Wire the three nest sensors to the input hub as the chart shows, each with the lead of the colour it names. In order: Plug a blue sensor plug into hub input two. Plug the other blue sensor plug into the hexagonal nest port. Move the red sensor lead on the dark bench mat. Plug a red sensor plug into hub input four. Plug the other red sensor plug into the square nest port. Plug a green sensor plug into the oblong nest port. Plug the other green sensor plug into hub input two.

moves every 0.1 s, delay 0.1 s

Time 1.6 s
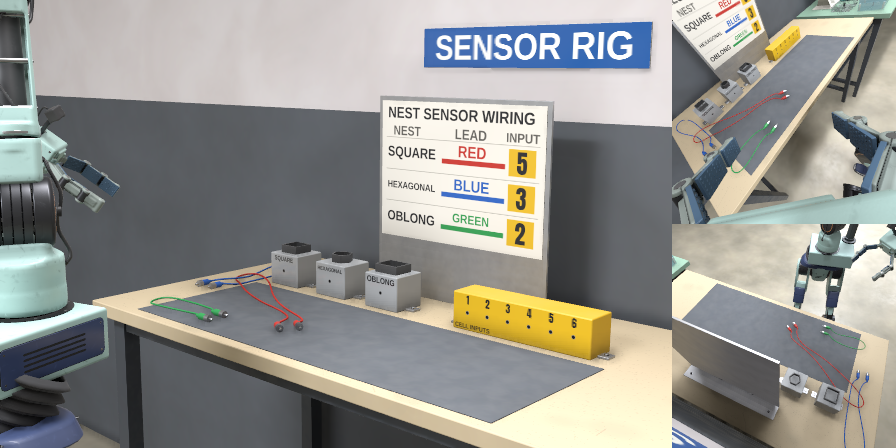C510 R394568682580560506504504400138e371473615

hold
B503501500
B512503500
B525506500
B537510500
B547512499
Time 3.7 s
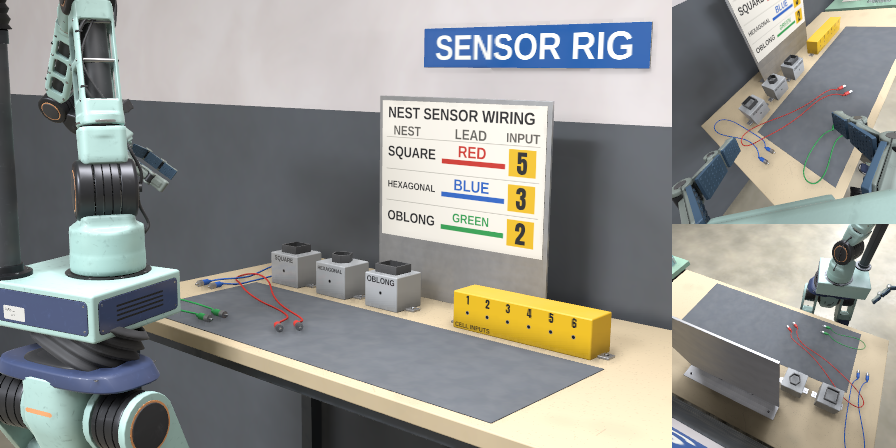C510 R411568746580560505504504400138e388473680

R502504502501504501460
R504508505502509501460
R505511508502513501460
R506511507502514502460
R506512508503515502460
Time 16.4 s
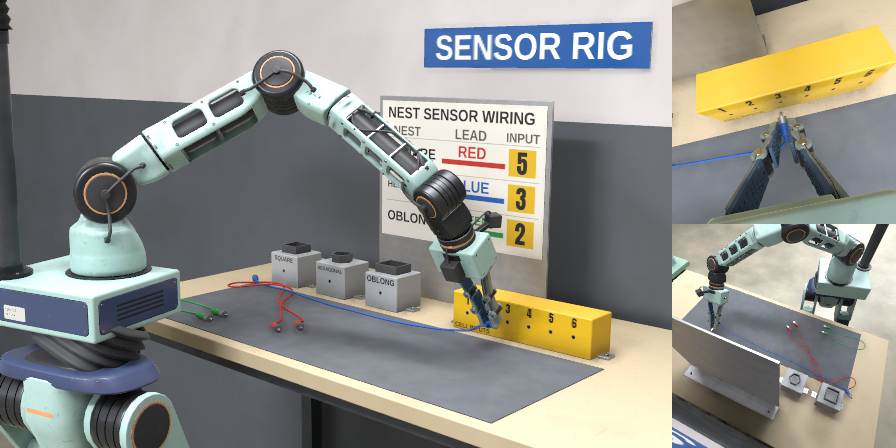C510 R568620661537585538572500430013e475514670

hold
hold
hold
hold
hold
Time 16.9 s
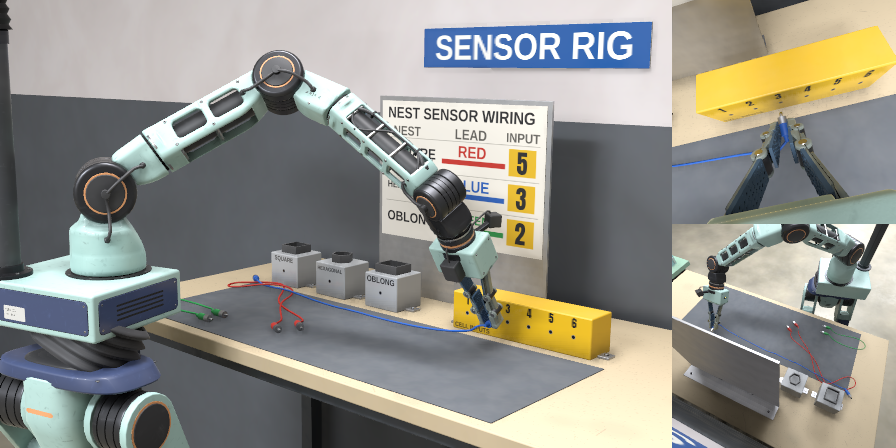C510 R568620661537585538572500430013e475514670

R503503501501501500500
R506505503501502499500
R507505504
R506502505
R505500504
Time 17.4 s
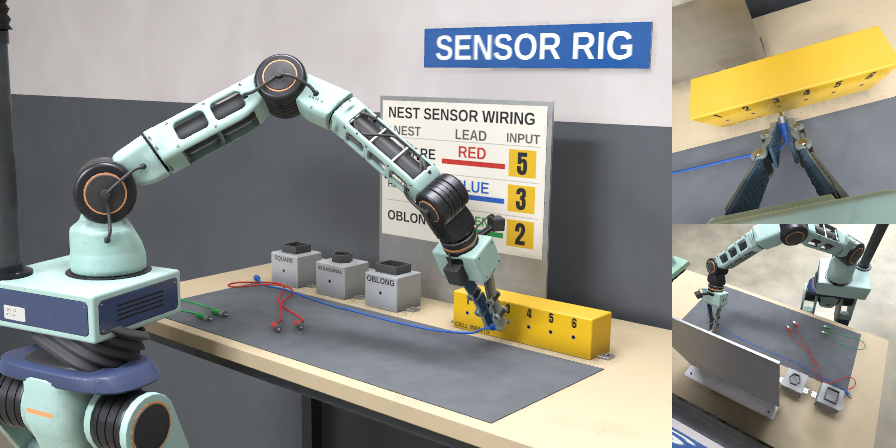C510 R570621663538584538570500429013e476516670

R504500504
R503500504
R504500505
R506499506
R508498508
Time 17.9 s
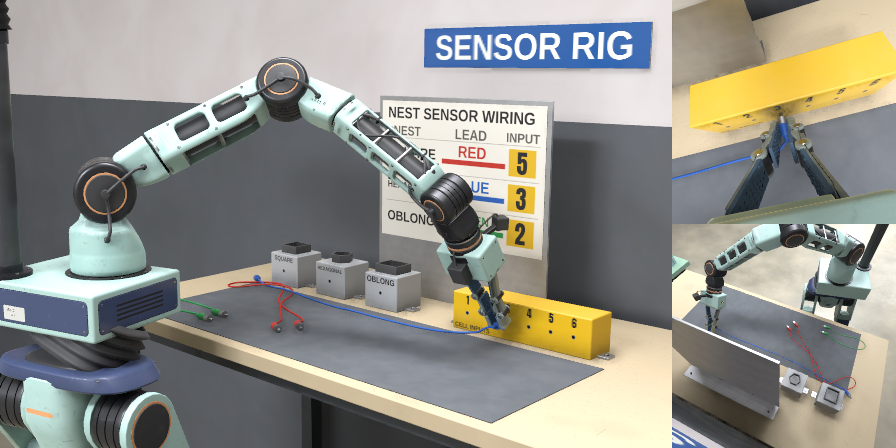C510 R572622664538585537570500429013e477517670

R510498509501500499500
R511498511
hold
hold
hold
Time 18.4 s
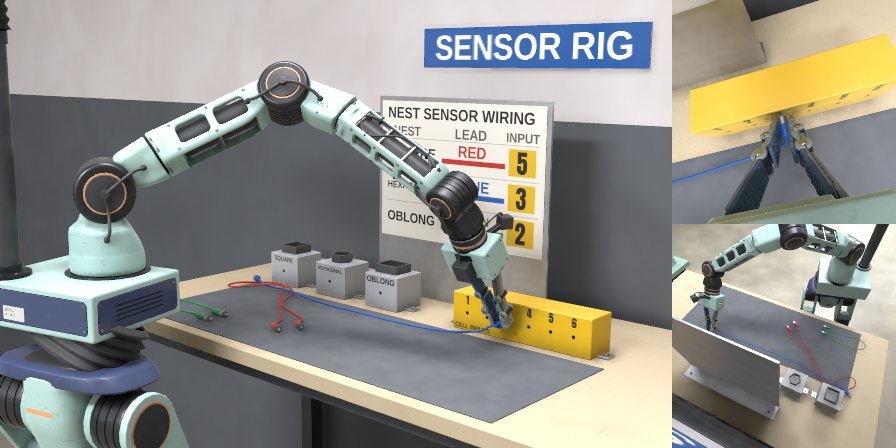C510 R573621666537585537571501429013e477519671

hold
hold
R502499502
R498500498
R497500497
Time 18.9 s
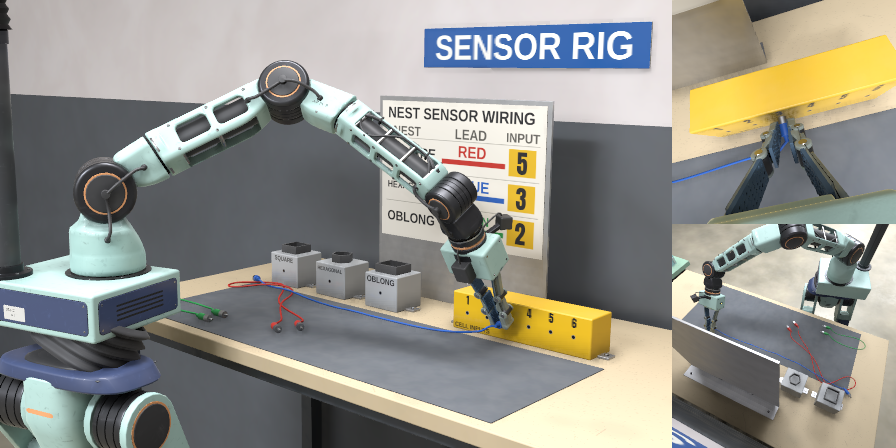C510 R573622666538585538570500429013e477518671

R497499497
hold
hold
hold
hold
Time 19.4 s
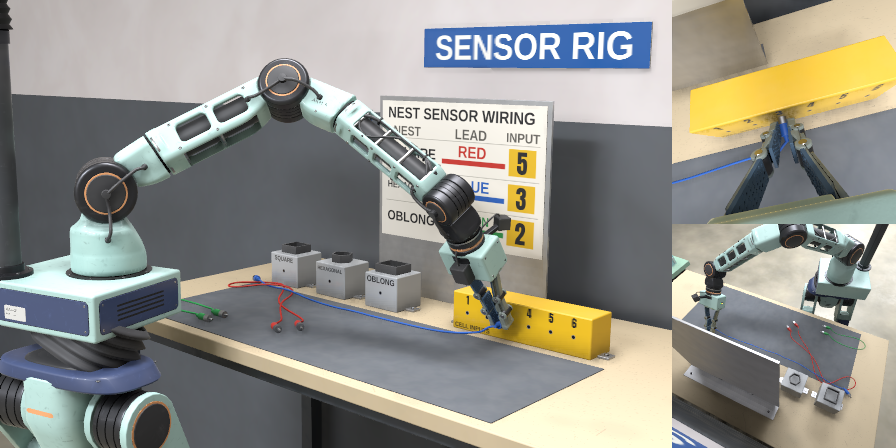C510 R573622666539584538570500429013e477517670

hold
R497499497500500501517
hold
hold
hold
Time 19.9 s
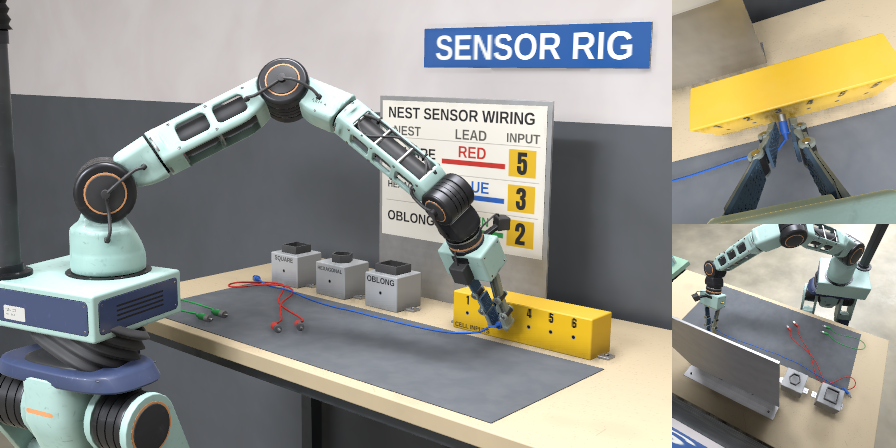C510 R572621665538584538570500429030e477517670

hold
hold
hold
hold
hold
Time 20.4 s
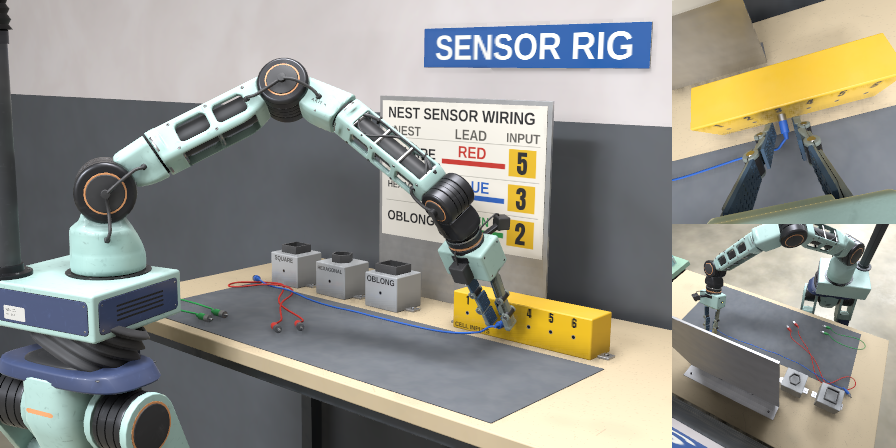C510 R572621665538584538570500429030e477517670

hold
R497492496
R492485493e493488502
R485482499500498499500
R479484508501496498500
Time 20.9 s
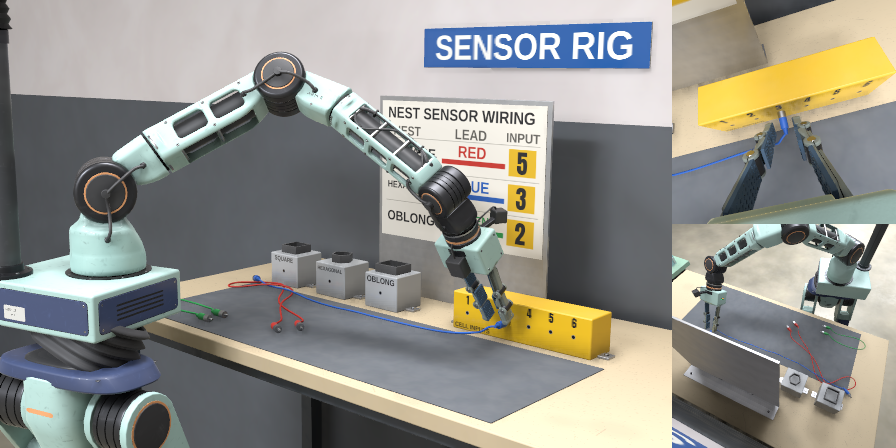C510 R569616664538584539571500430030e474512671

R475487515502495498500
R471489519502495499500
R468491523502494499500
R466492526502493499500
R464493528503492499500
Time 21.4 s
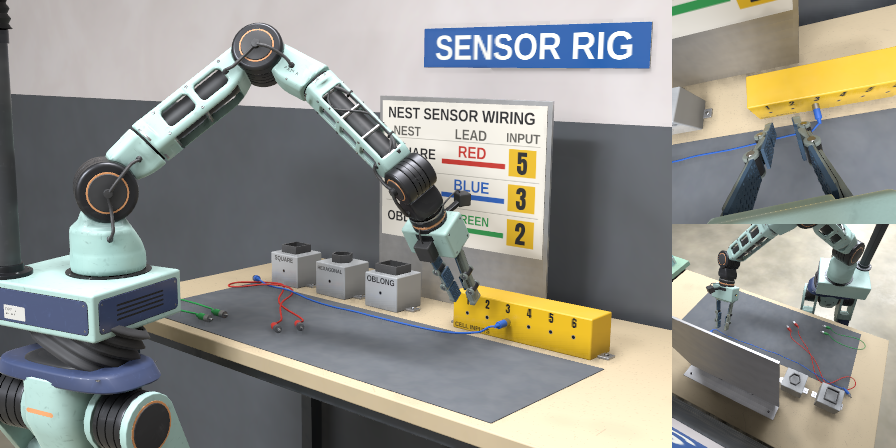C510 R553610675537581545578499437030e463499673

R463495531503492499500
R461496533502491499500e480484508
R461497534502491500500
R461499535502491500500
R460499536503491500500
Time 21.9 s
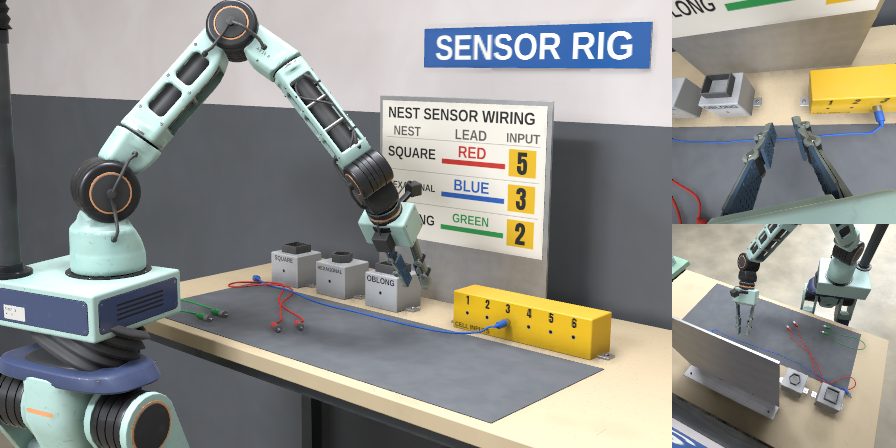C510 R534608691532578553586499449030e454491675

R459500536503490499500
R459500538503490499500
R461501537502490500500
R459502539502490500500
R460502538503490500500
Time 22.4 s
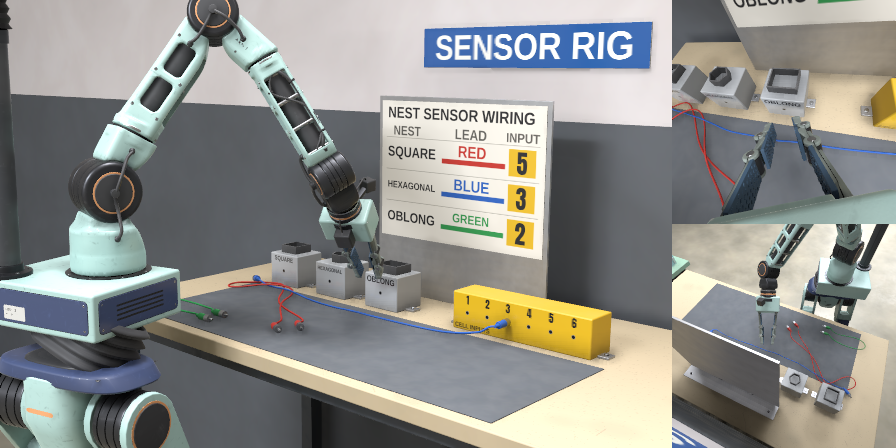C510 R512608712524575562594499465030e445485677

R460502538503490500500
R461503537503490500500
R461503538503490500500
R461503539503491500500
R461504538503491500500
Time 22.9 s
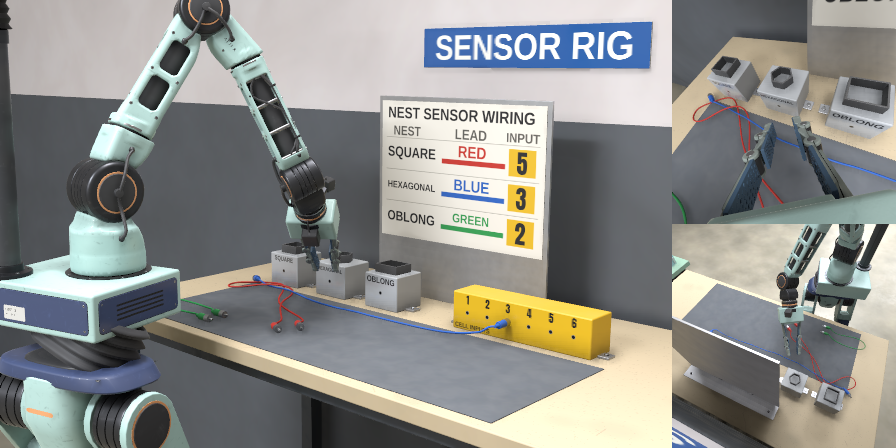C510 R490609733512571569598500483030e439483681

R462505538503491500500
R462505538503491500500
R464505537503491500500
R465506535503492500500
R469507533503493500500
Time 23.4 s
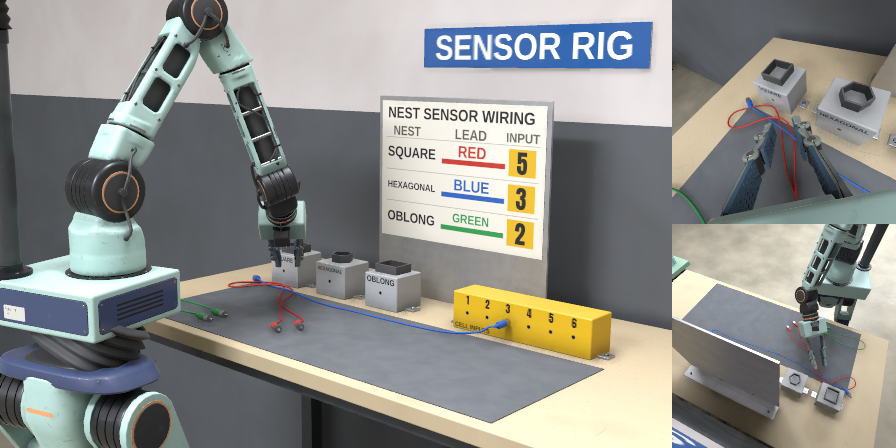C510 R468612756500567574600500500030e435485690

R471507531503493501500
R474508529503493501500
R478508527503494500500
R482509523503495500500
R487509518503496500500e502512517
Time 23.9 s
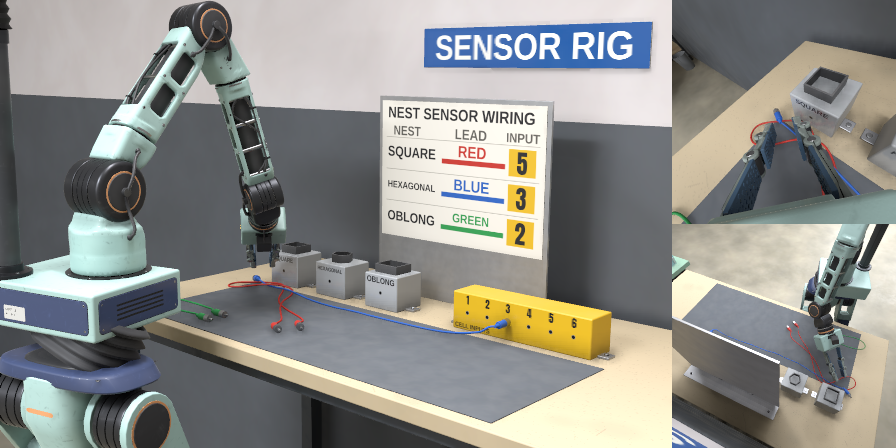C510 R456616770491564577599500511030e436489698

R493506510
R497502503
hold
hold
hold
hold
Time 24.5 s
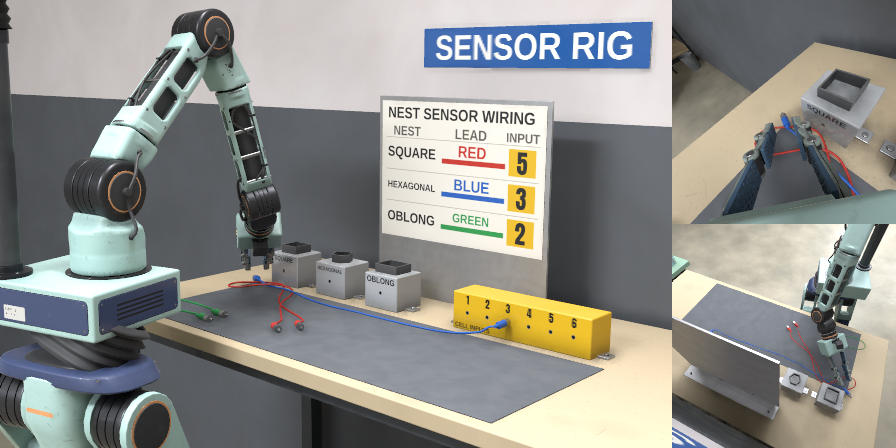C510 R453618774489562578599500514030e436492702

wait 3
R499503508493502500494
R497507516486504499500
R495509521483505498500
R496511519484505498500
R499511513491504499500
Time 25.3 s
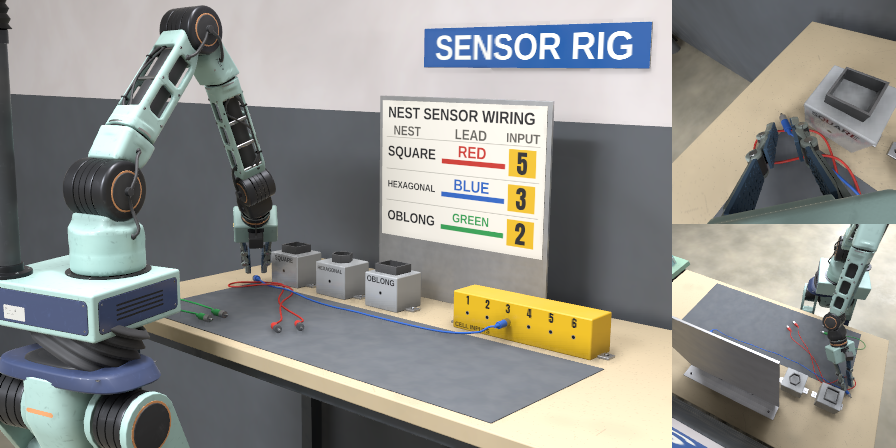C510 R452622780494576564600501508024e430490704

R500512507
R499510503
R500505501
R500502500
hold
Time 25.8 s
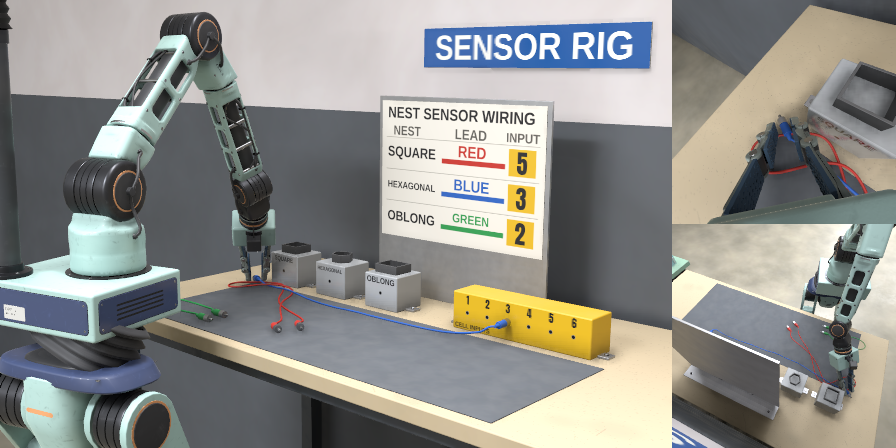C510 R452627783496580560600501506024e430493708

hold
hold
hold
hold
hold
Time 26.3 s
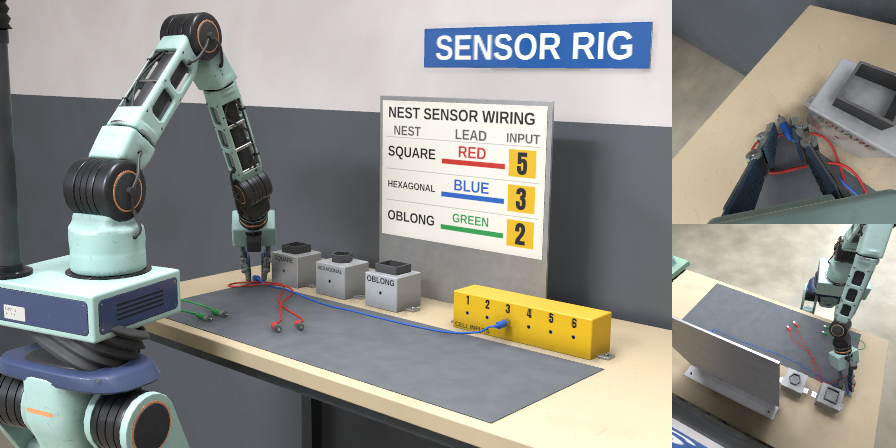C510 R452627783496579561600500506024e430493708

hold
R500500500499500500476
hold
R501500500500500500500
hold
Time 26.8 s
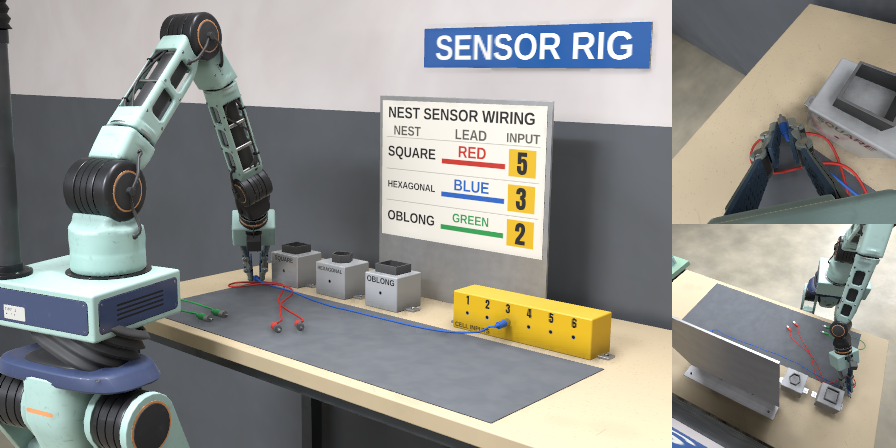C510 R452627783496580560600500506013e430493708

hold
hold
hold
R500496500
R500491500
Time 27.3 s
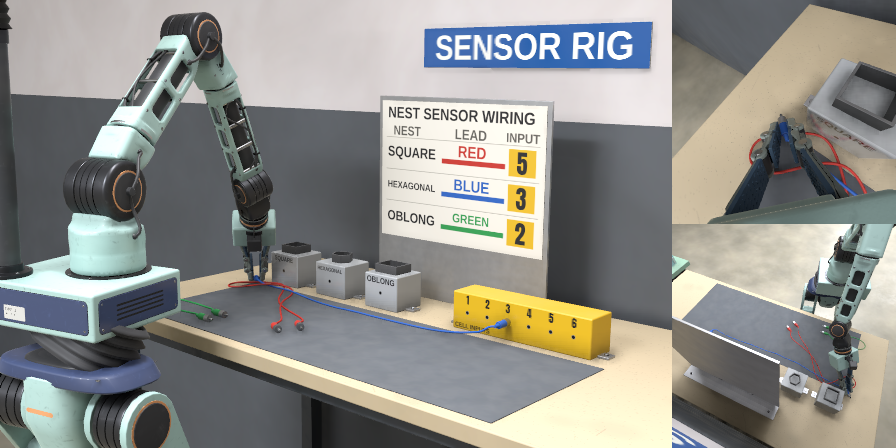C510 R452626783496580560600501506013e430492708

R500485500
R500481500
R500485500
hold
hold
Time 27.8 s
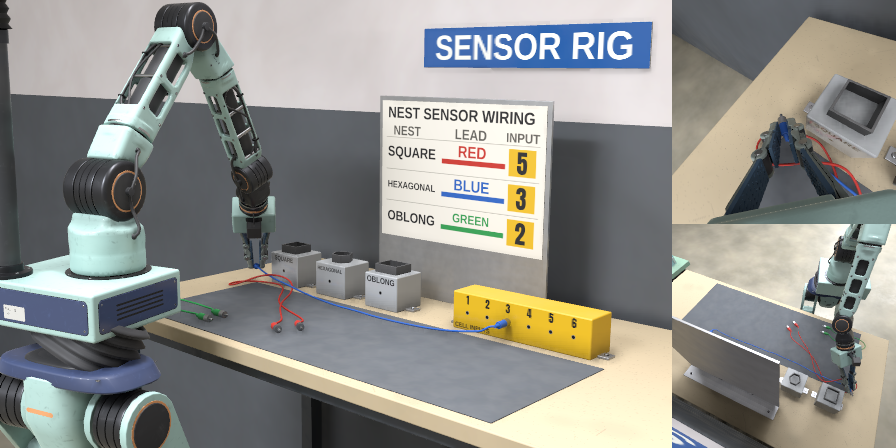C510 R452619783496580560600500506013e428488703

hold
hold
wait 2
R499497498498504499500
R498495495496509497500
R496494493495512496500
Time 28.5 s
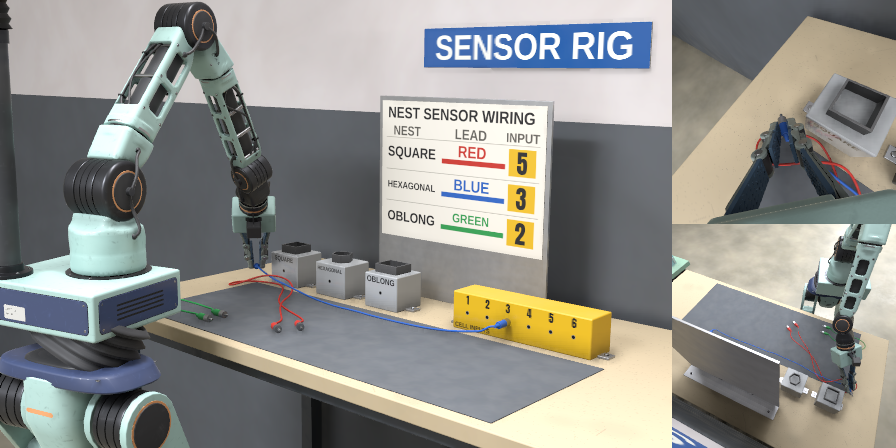C510 R452619783498581559600500504013e427488703

R496495489494514496500
R496495485494515495500
R497495482494516494500
R502497481495518494500
R509499481496518494500
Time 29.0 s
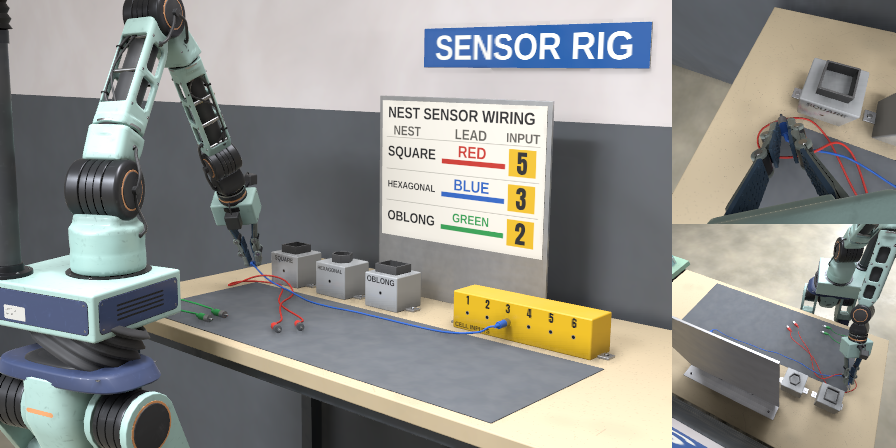C510 R450616776519585548597491478013e411482701

R515500481498518494500
R518500480500518494500
R521500478502518493500e450518516
R525499476504518494500e451523518
R528499473508516495500e454529522
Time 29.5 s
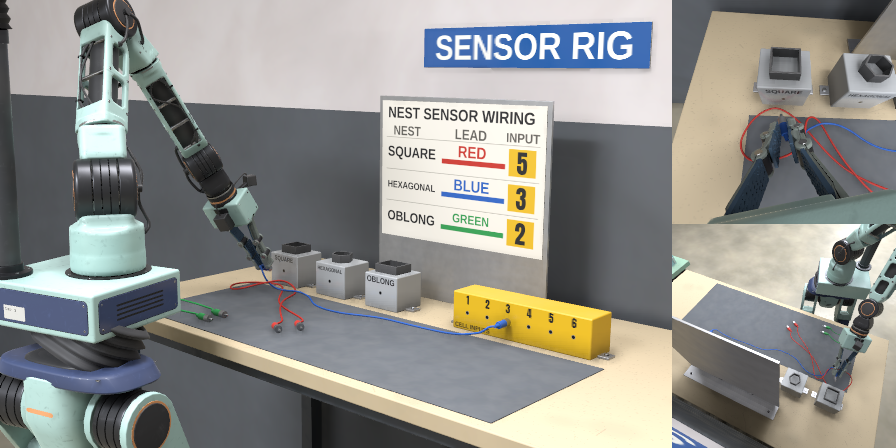C510 R458616764542583536583480447013e387487708

R530500472511514496500e461534525
R532501470514510497500
R530502469515506498500
R528505474514503499500
R526509481511501500500
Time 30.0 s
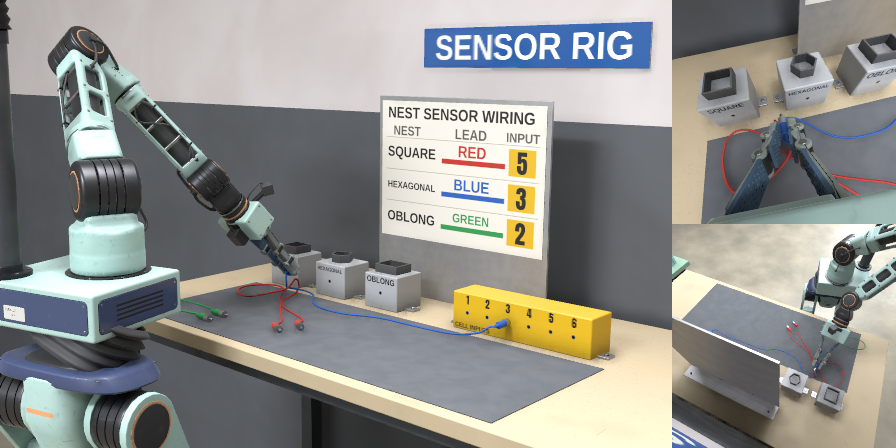C510 R474616748555572542567491427013e372503722

R520511488507500500500
R514509491505499499500
R507506495
hold
R500500500
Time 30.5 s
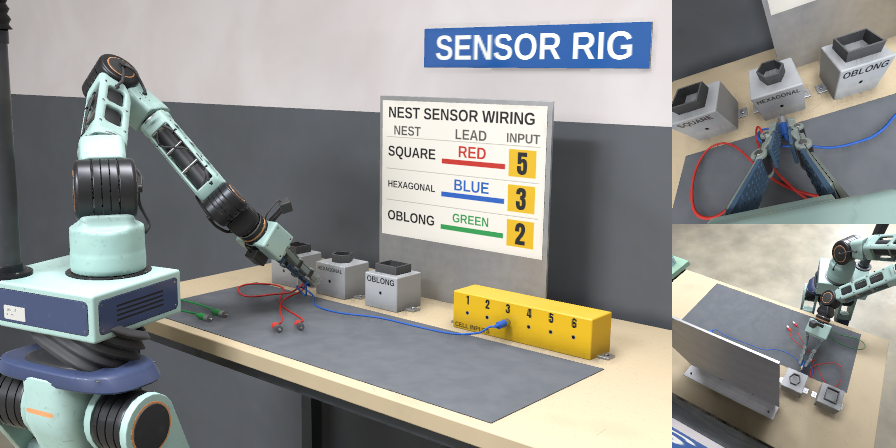C510 R484620742556565551567500426013e385516733

hold
hold
R503502502
R507504503
R508504504
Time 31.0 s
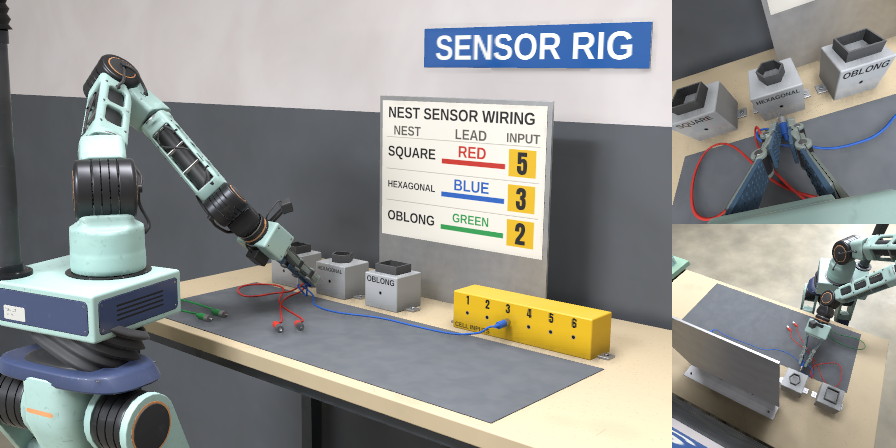C510 R484620742556565551567500426013e385516733

R507502505
R505500504
R504499503
R504499504
R505499505
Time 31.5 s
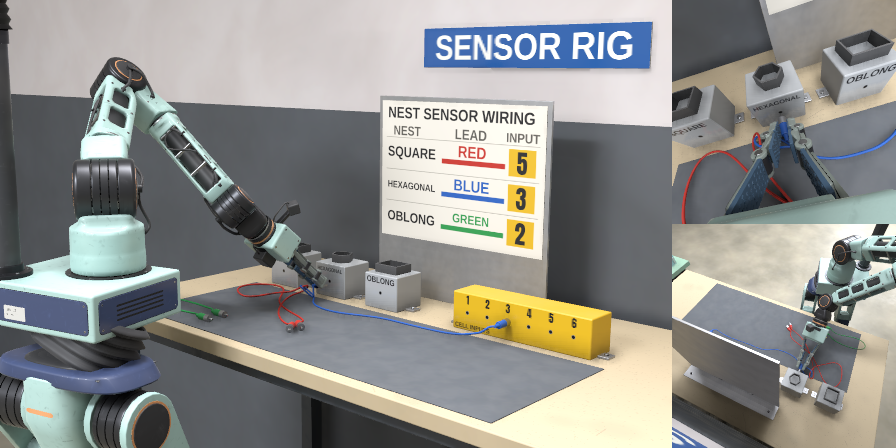C510 R488621744556565551567500426013e388517734

R505499506
R507499508
R509499510501500499500
R510499511
R509499509
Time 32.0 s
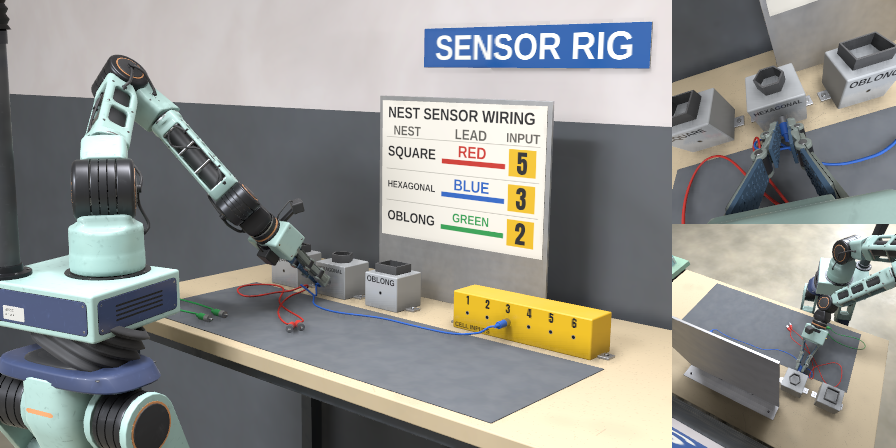C510 R489621746556566550567500426013e389516734

hold
hold
R503500503e494509505
R499500499
R498501499
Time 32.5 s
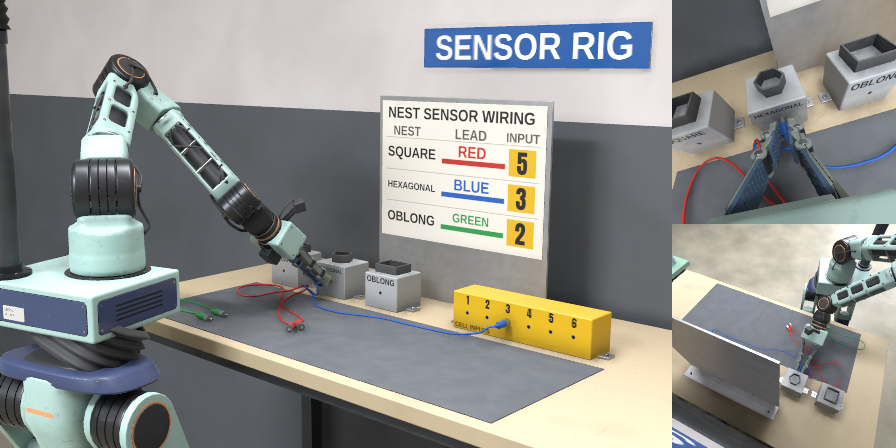C510 R490621746556566551567500426013e389517735

hold
hold
R499500499500500500517
hold
hold
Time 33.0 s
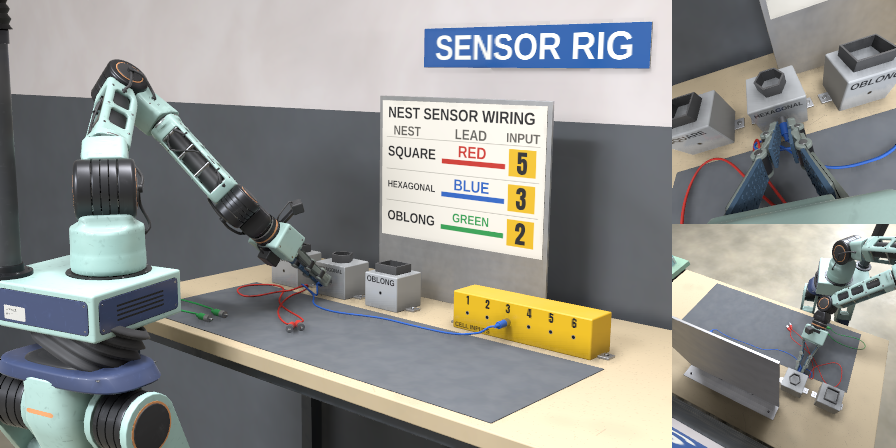C510 R489621746557565551567500426016e388518735

hold
hold
hold
R496493496
R493486493500501501500
R494485494500505500500
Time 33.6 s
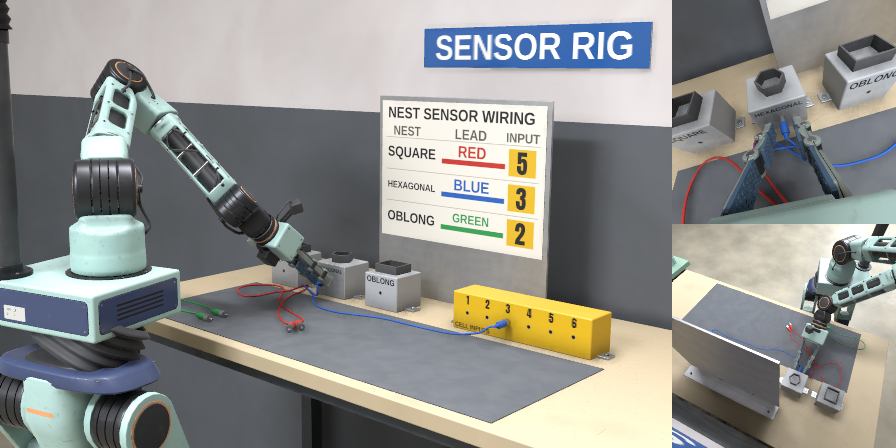C510 R488619745557565551567500426030e387514733

R497489498500509500500
R498493499500512500500e473500493
R498494497501513499500e466509496
R496495495501515499500e464511495
R495496493500517499500e464511493
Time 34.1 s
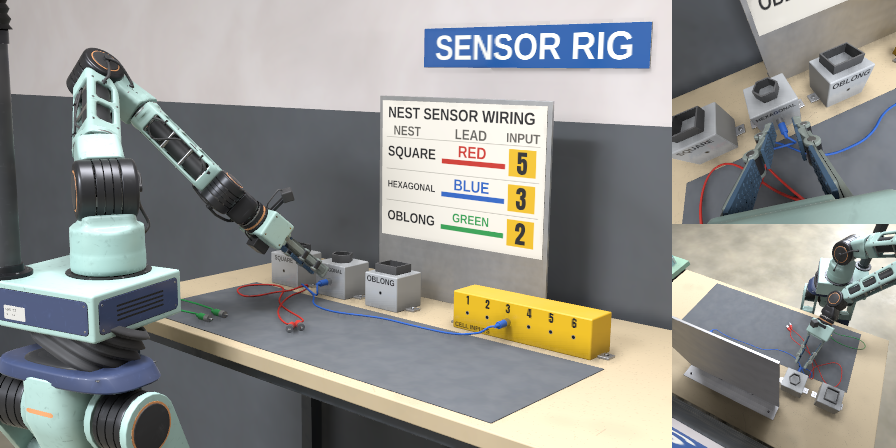C510 R487615743564564541554500416030e375513729

R493498492500517499500e464512492
R492498490500518499500e468511491
R492498488500519499500e475506490
R492499488500519499500e483501490
R491500488500519499500e491495491
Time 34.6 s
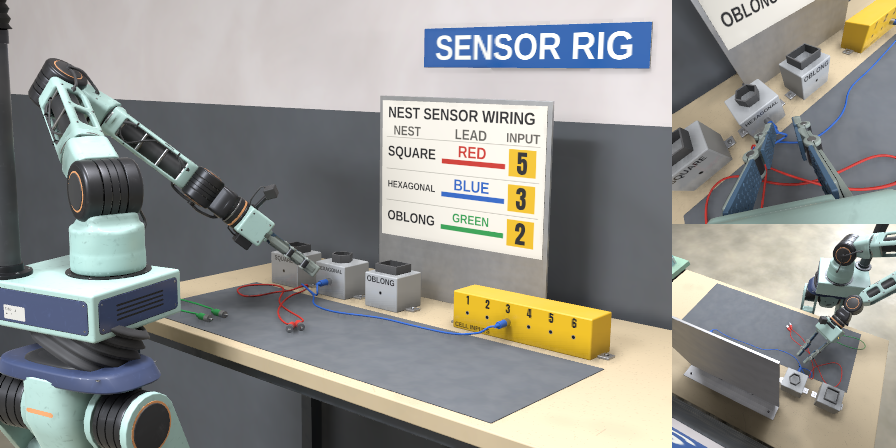C510 R483613738576563518523500403030e358517725

R491500487500519499500e500489493
R490501486500519500500e508485495
R491501486500519499500e515483497
R491502485500519500500e521482499
R491502485499519500500e526482501
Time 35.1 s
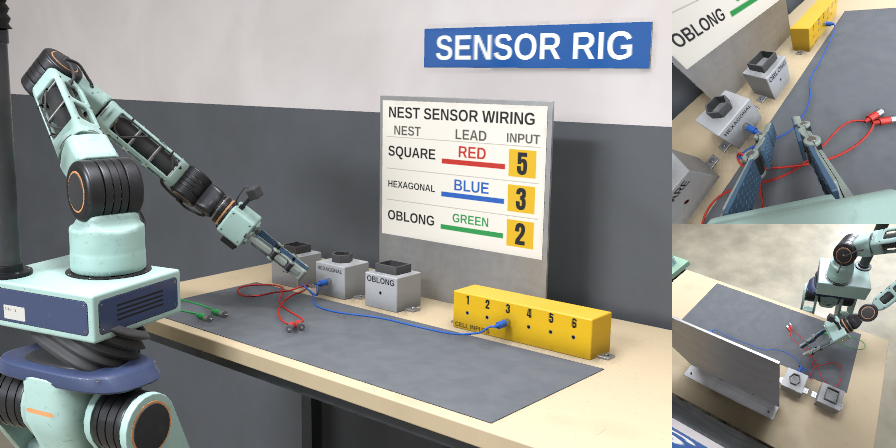C510 R478613731578562490487500401030e359511721

R491503485499519500500e529484502
R490503486500520499500e531487503
R490503486500519499500e531490504
R490503486499519500500e532492506
R491504487499519500500e531496507
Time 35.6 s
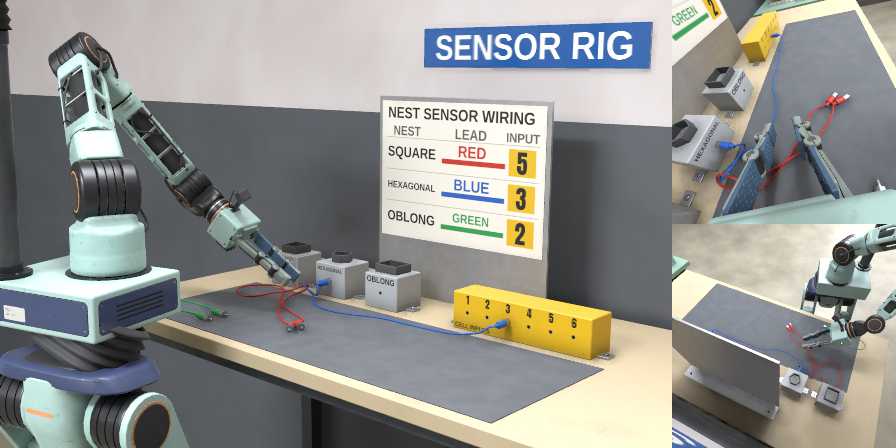C510 R472614723571560463453500412030e373504722

R492505487499518500500e528500508
R492505488499518500500e527502508
R492505489499517500500e527503507
R494505491500515500500e525503506
R494505491500514500500e524503505
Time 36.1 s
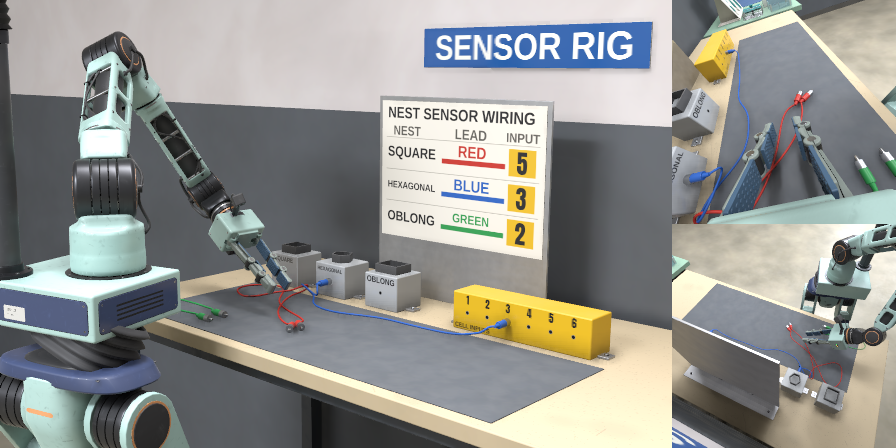C510 R467616716555558440426500432030e388504726

R495505492499513500500e523504505
R496504494499510500500e517505504
R498502497500506500500
hold
hold
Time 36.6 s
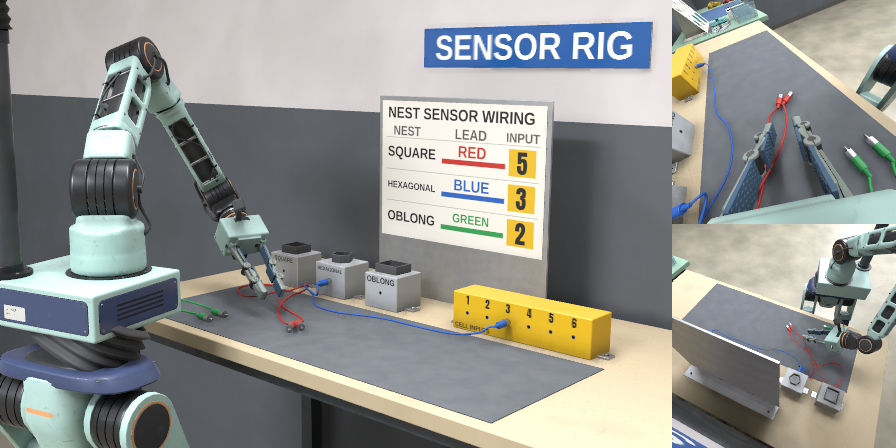C510 R465618713542557430414500449030e398506728

R506504491500502500494
R511508481500503500500
R513513477500504500500
R512516480500504499500
R508516487
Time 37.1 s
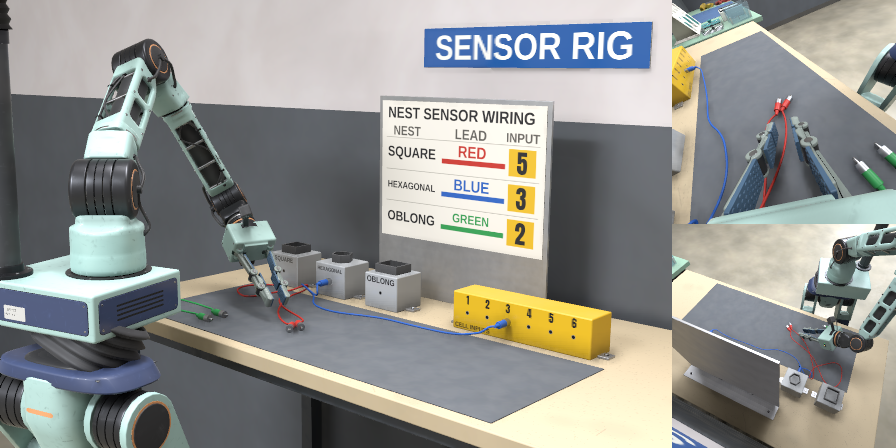C510 R469622706539557428412500453024e402508729

R504513493500501500500e509508505
R501509498e510504502
R501506499e509502500
Re505500499
hold
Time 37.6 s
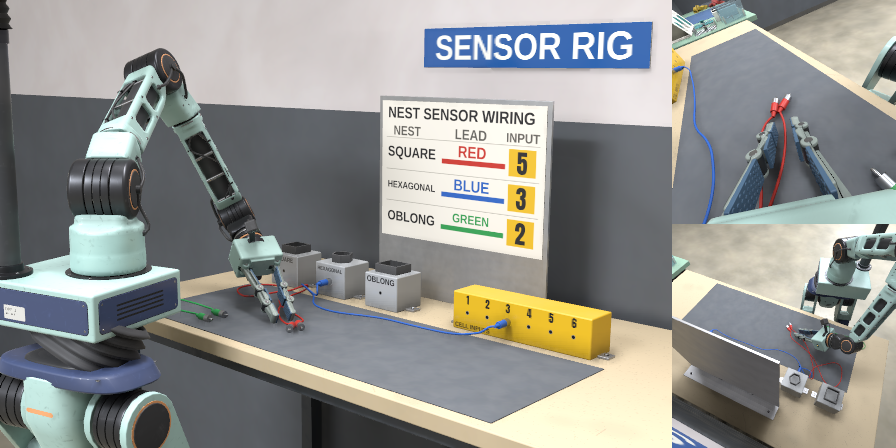C510 R471628702537557427411500455024e406511732

hold
R500501500500500500476
hold
hold
hold
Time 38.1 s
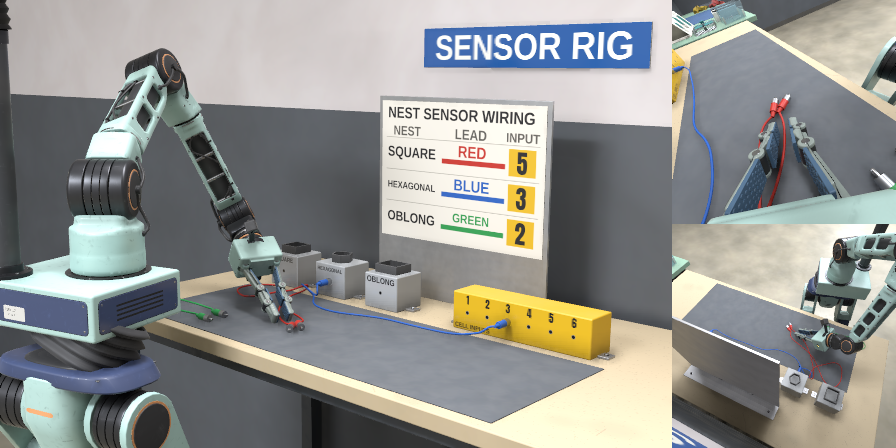C510 R471628702537557427411500455006e407511732

hold
R500500500
R499499500
R497496500500499500500
R491494501501497501500
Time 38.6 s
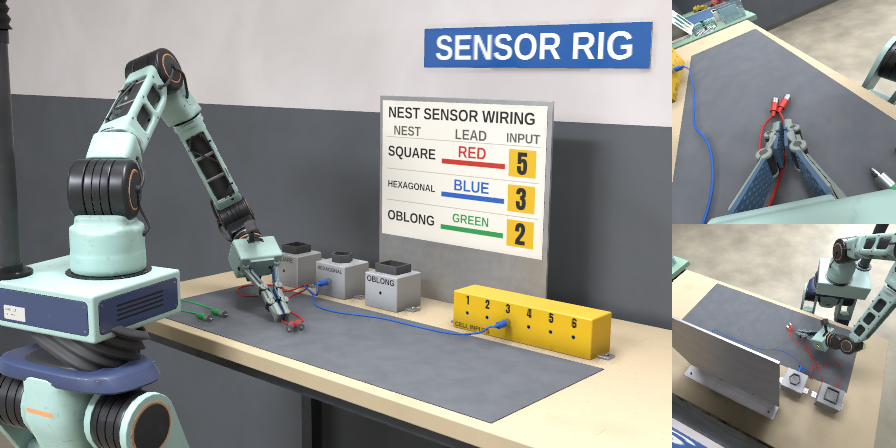C510 R471628702537557427411500455003e407511731

R482493502502494501500
R476495503502492501500
R474498503502491502500
R478500502502492502500
R484501501501495502500
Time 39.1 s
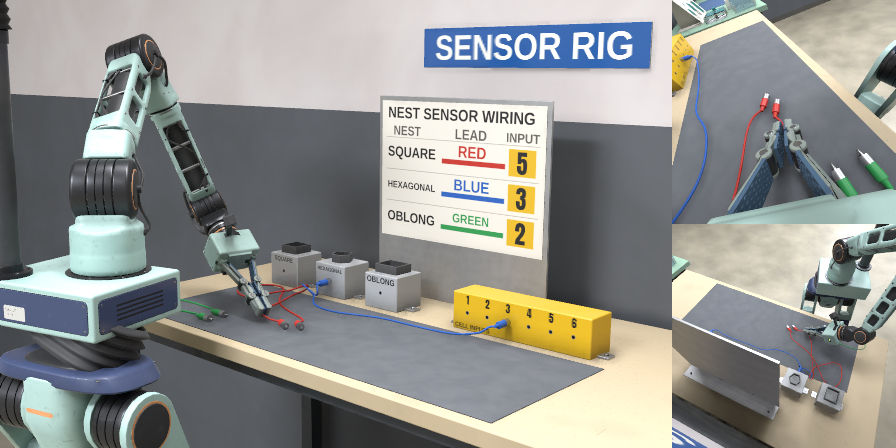C510 R459625704546561436419500442003e396503726

R491501501500498501500
hold
R500500500500500500500
hold
hold
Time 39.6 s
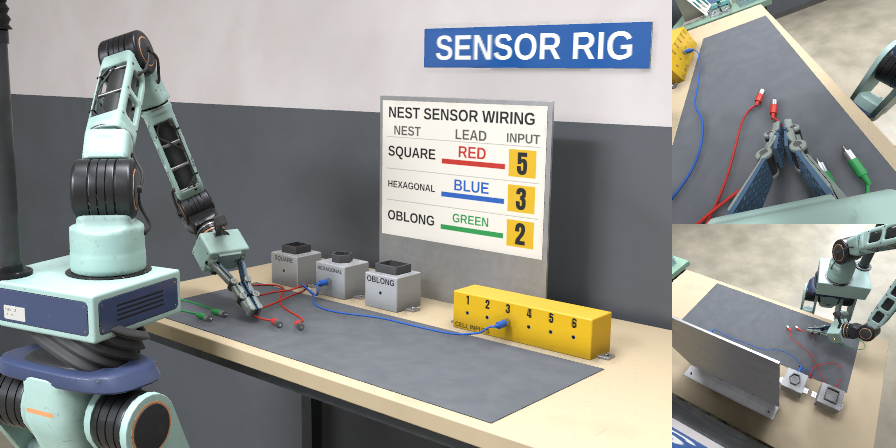C510 R457626704547562437420499440003e395502725

hold
R500500499500500500527
hold
R500500500
hold
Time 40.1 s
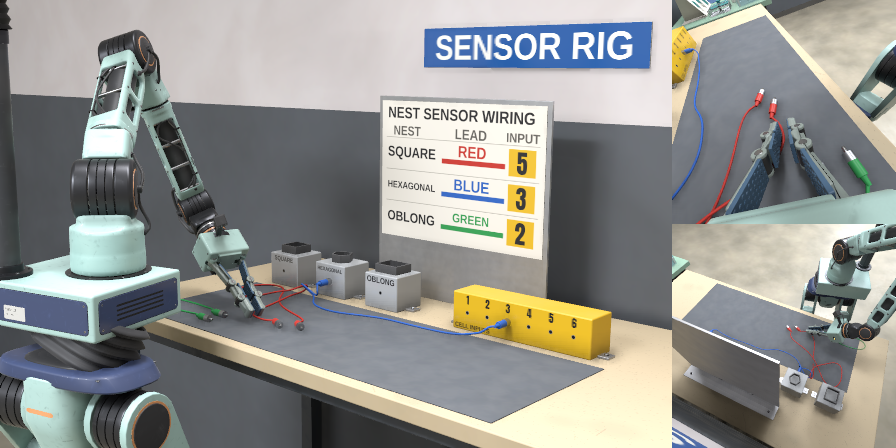C510 R457626704547562437420499440026e395502725

hold
hold
hold
hold
hold
